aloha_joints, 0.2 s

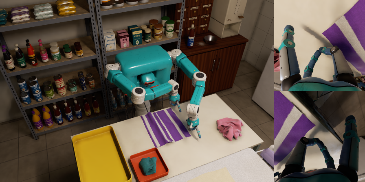R joints 90 3 -78 88 81 -76 13, 312 152 46, 0 19 -98, 0 98 19, 0, tips 0 -8 121, 83 0 118, 0 1 121, -81 0 119. L joints 85 25 -76 55 -99 91 -44, 582 150 45, 0 18 -98, 0 -98 -18, 0, tips 0 8 121, 82 0 119, 0 -3 120, -85 0 117. Torso joints 400. Base. Camera 1437 -592 1307, -72 27 -64, 37 93 -2
[1.482, 0.436, -1.325, 0.957, -1.731, 1.596, -0.766, 0.00, 0.000, 0.008, 0.121, 0.082, 0.000, 0.119, 0.000, -0.003, 0.120, -0.085, 0.000, 0.117, 1.571, 0.049, -1.354, 1.536, 1.416, -1.321, 0.221, 0.00, 0.000, -0.008, 0.121, 0.083, 0.000, 0.118, 0.000, 0.001, 0.121, -0.081, 0.000, 0.119, 0.400, 0.000, 0.000, 0.000]

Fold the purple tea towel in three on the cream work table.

[1.463, 0.434, -1.299, 0.964, -1.715, 1.555, -0.762, 0.21, 0.000, 0.020, 0.123, 0.093, 0.000, 0.111, 0.000, -0.021, 0.123, -0.095, 0.000, 0.110, 1.574, 0.056, -1.371, 1.535, 1.439, -1.363, 0.214, 0.22, 0.000, -0.020, 0.123, 0.094, 0.000, 0.111, 0.000, 0.021, 0.123, -0.095, 0.000, 0.109, 0.400, 0.000, 0.000, 0.000]
